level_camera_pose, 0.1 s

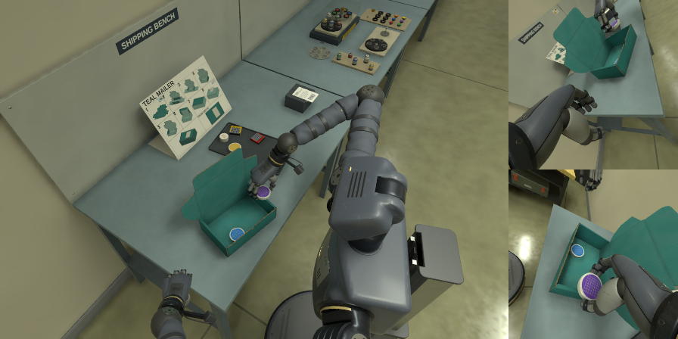R 27 1029 734, 1 100 0, -87 1 -49, 52, tips 16 14 125, 24 81 126, 7 82 125, -10 43 56, -22 42 51. L -215 1019 355, -10 98 17, -3 16 -99, 40, tips 14 -19 124, 21 -74 126, 4 -74 125, -13 -75 121, -27 -77 109. Base. Camera 1152, -1 77 63, 100 1 0
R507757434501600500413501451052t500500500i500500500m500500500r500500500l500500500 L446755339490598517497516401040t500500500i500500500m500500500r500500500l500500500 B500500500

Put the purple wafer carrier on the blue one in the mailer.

R497757424500600500419500442038t500512499i500495500m500493499l501500501 L446755339490598517497517401040i500501500m500501500
